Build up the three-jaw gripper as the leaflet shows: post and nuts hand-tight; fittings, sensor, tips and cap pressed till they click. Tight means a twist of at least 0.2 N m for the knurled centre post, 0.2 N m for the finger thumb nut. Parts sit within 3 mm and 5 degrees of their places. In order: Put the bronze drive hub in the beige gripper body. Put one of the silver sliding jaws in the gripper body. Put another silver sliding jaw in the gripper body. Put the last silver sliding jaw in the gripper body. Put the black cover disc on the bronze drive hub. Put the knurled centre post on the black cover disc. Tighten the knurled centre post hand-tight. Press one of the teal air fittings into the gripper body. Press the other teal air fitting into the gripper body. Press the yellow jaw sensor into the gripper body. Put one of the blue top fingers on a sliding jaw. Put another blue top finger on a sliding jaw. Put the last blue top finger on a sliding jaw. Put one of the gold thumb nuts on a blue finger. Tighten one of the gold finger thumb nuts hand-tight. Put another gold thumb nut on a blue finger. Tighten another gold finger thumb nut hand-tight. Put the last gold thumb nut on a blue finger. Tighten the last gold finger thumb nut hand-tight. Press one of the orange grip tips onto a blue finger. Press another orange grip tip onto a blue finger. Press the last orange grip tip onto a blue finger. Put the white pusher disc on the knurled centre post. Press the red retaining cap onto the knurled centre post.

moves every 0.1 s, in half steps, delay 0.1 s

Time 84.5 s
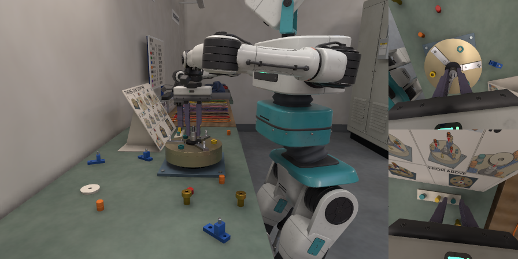C514 R484588597501600498507501600038e554510616 L498566480499600499403499522025e515498409

L498500501500614500500
L498500501500616500500
L500500500500616500500
L500502500500616500500
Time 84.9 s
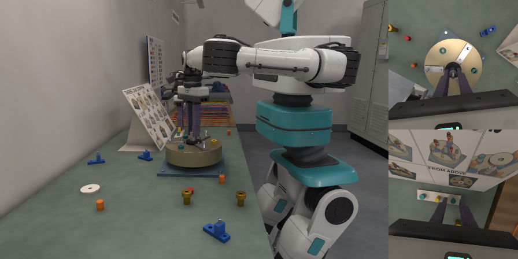C514 R483588597501600498507501600038e554510616 L497566481499600500462499592025e515500409

L500502500500616500500
L500502500500616500500
L500502500500616500500
L500502500500616500500
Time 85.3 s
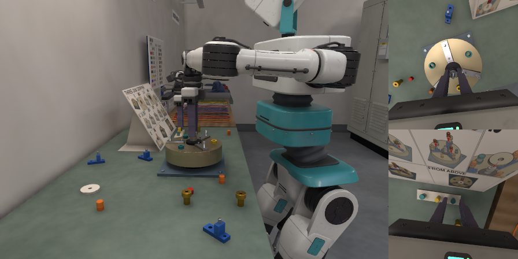C514 R484588597501600498507501600038e554509616 L496566483499600501537499593025e515501409

L499502498500616500500
L499502498500616500500
L499502498500616500500
L499502498500616500500
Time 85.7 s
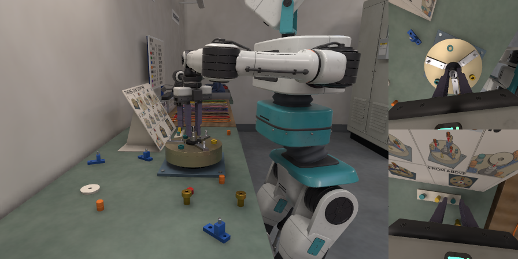C514 R484588597501600498507501600038e554509616 L498566485500600501595499532025e515502409

L499502498500616500500
L499500498500616500500
L499500498500616500500
L499500498500616500500
